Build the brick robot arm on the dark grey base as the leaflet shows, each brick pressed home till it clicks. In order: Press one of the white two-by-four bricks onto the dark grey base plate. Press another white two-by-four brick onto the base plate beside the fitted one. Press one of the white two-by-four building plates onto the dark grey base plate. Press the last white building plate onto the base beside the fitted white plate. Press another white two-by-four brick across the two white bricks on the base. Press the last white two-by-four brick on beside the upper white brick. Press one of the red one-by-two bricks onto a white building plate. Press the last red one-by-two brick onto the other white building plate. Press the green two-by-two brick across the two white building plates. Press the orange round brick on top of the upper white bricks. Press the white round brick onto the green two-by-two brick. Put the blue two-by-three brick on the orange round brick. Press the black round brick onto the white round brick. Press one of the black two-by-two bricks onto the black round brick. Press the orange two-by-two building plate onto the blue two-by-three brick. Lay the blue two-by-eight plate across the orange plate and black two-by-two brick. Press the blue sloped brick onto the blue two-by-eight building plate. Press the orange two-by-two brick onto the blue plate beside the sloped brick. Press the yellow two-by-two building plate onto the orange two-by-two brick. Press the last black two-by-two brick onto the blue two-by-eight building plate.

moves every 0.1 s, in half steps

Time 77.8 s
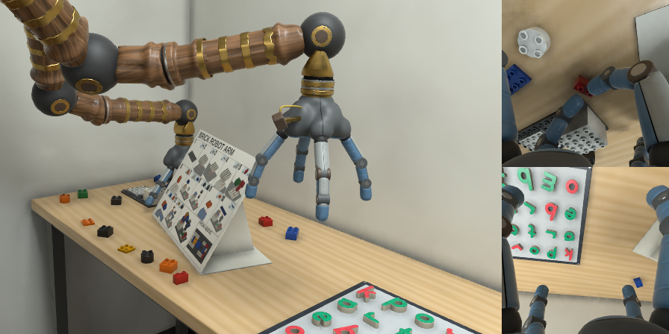C514 R532568474500600500491500600195t500390679i609500679m500609679r391500679e428515479 L450629641500600500579500438016t500518663i639500664m500482663r354500658e375541571

Lt500497500i508500493m500502500
Lt500495500m500505500
L498498499500502500500t500495500
Lt500495500m500505500
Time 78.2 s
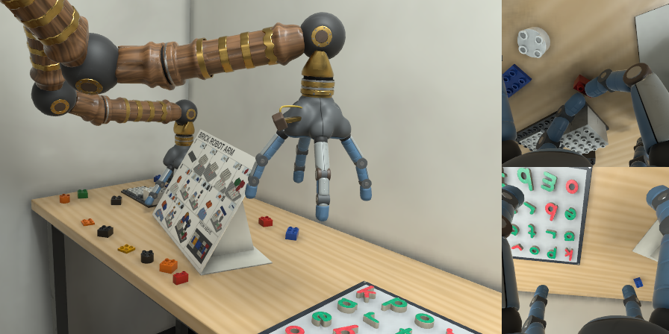C514 R532568474500600500491500600195t500390679i609500679m500609679r391500679e428515479 L450630641500600500578500438007t500513663i643500660m500487663r354500658e375541571

L499498496t500495500m500505500
L499498496t500495500m500505500
Lt500500499m500501500
Lt500500498i501500499m500502497r501500501
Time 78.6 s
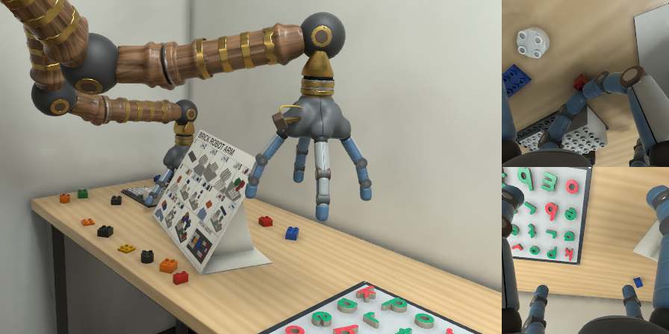C514 R532568474500600500491500600195t500390679i609500679m500609679r391500679e428515479 L450630641500600500578500438001t500510663i644500660m500489664r354500658e375541571

Lt500498499i499500500m500503498r502500502
Lr503500502
Li501500499r503500502
Li503500497r502500501
